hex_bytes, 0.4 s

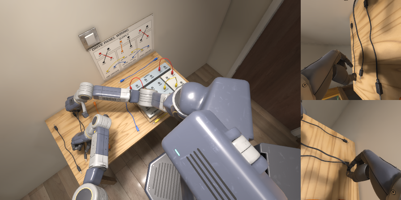R -441 899 401, -5 98 17, -98 -1 -22, 0, tips 15 37 125, 16 59 125, 7 45 63, -10 43 56, -22 42 51. L -376 901 180, -14 81 -57, 97 0 -23, 10, tips 15 -29 124, 16 -65 126, 6 -44 74, -10 -40 66, -22 -39 60. Base. Camera 957, -3 89 45, 100 3 0

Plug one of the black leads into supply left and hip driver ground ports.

82F6277B5822B289E8FFF7FF7FF7F780C7F980180080080080080080080080080080C7FD8158017497FFE44800800800800800800800800800800800800800800800800800800
